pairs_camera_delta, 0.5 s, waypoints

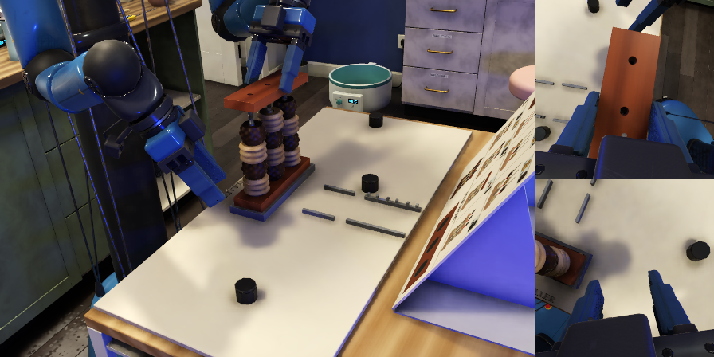R -81 10 862, 57 70 43, 3 50 -86, 52. L 2 -161 957, -24 97 -3, -86 -20 46, 56. Base. Camera 559, -7 -86 -50

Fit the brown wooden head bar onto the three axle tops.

R: position x=+0 y=-1 z=+0 rotation rx=+0.0 ry=-0.5 rz=-0.5 | L: position x=-1 y=+7 z=+2 rotation rx=+1.2 ry=+0.4 rz=-0.7 grip=-10
